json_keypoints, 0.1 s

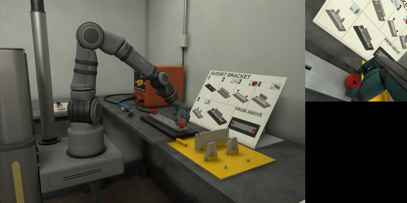R 456 -59 47, -1 0 -100, 94 -34 -1, 16, tips 11 20 104, 13 59 105, 6 38 53. Base. Camera -94 -807 336, 47 86 -21, 88 -47 1
{"arm": {"points": [457.3, -59.3, 167.4, 438.8, -53.1, 47.7, 472.5, -65.2, 47.2], "thumb": [10.8, 20.2, 103.9], "index": [12.7, 58.9, 105.2], "middle": [5.6, 38.2, 52.7]}, "base": [0.0, 0.0, 0.000]}

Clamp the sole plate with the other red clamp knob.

{"arm": {"points": [456.5, -59.8, 168.7, 447.4, -53.8, 48.7, 463.9, -66.4, 48.6], "thumb": [16.2, 48.9, 92.6], "index": [17.2, 28.5, 92.3], "middle": [5.6, 38.2, 52.6]}, "base": [-0.1, 0.1, 0.000]}
